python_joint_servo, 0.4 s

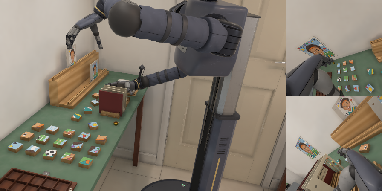R joints -32 17 16 92 -46 49 147, 353 -277 874, 39 92 -7, 92 -39 0, 96, tips 15 -29 113, 21 122 114, 4 123 115, -13 123 111, -29 119 90. L joints 99 16 -85 106 64 -94 88, 508 -29 1182, 0 0 -100, -100 0 0, 96, tips 15 12 123, 21 -106 124, 4 -106 125, -13 -107 122, -28 -104 102. Torso joints 795. Base. Camera 466 1025 1470, -17 -89 -42, -98 15 8
right.servo_j([-0.560, 0.304, 0.283, 1.597, -0.809, 0.863, 2.569])
right.gripper.move(0.096)
right.move_thumb(0.015, -0.029, 0.113)
right.move_index(0.021, 0.122, 0.114)
right.move_middle(0.004, 0.123, 0.115)
right.move_ring(-0.013, 0.123, 0.111)
right.move_little(-0.029, 0.119, 0.090)
left.servo_j([1.734, 0.273, -1.487, 1.846, 1.110, -1.644, 1.536])
left.gripper.move(0.096)
left.move_thumb(0.015, 0.012, 0.123)
left.move_index(0.021, -0.106, 0.124)
left.move_middle(0.004, -0.106, 0.125)
left.move_ring(-0.013, -0.107, 0.122)
left.move_little(-0.028, -0.104, 0.102)
torso.move(0.795)
base.move(0.000, 0.000, 0.000)

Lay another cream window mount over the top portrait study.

right.servo_j([-0.531, 0.279, 0.225, 1.601, -0.835, 0.817, 2.554])
right.move_middle(0.004, 0.122, 0.115)
right.move_ring(-0.012, 0.124, 0.111)
left.servo_j([1.734, 0.271, -1.487, 1.844, 1.110, -1.644, 1.536])
